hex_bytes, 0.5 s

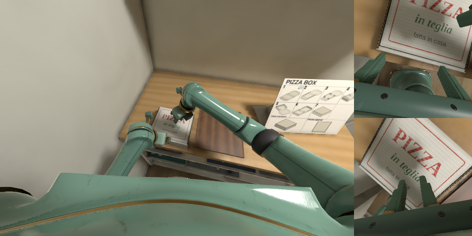R 6 513 328, -26 96 9, 78 16 60, 26. L -89 531 238, 12 91 39, 98 -4 -21, 100. Base. Camera 1512, 0 83 55, 100 0 0

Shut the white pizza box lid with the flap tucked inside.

6319D55FB76F87B86187AA9865C73A71592A5FA17F800800800
